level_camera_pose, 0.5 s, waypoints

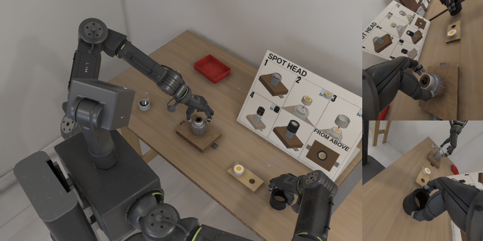R 268 1104 610, 0 100 0, -62 0 78, 48, tips 13 9 104, 19 70 106, 5 69 106, -8 36 47, -18 35 43. L 16 1067 914, 0 100 0, -100 0 3, 52, tips 13 -8 105, 20 -72 106, 5 -72 105, -8 -34 56, -18 -33 50. Base. Camera 1156, -3 76 65, 100 5 0
R567776403500600500438500578048t500500500i500500500m500500500r500500500l500500500 L504767479500600500400500503052t500500500i500500500m500500500r500500500l500500500 B500500500

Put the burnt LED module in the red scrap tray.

R567776403500600500438500578033t500522497i500490499m501489497r500499500 L504767479500600500400500503042t500495500i500506500m500506500
